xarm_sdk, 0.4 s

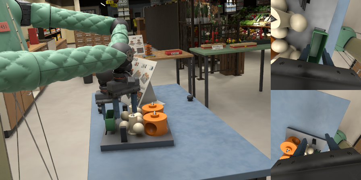R 698 -242 1016, 0 1 -100, -75 -66 0, 62. L 580 -20 910, 0 0 -100, -99 -14 0, 39. Base. Camera 870 -1137 1354, -14 95 -27, 99 12 -8
right.set_servo_cartesian([697.8, -241.7, 1015.6, -179.7, 0.3, -48.4])
right.set_gripper_position(482)
left.set_servo_cartesian([580.0, -20.3, 910.5, 179.9, 0.2, -81.9])
left.set_gripper_position(303)
base.move(0.0, 0.0, 0.0)

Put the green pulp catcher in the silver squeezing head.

right.set_servo_cartesian([697.7, -241.6, 1015.6, -179.8, 0.2, -48.4])
left.set_servo_cartesian([576.9, -22.4, 899.5, 179.8, -0.3, -82.4])
left.set_gripper_position(0)
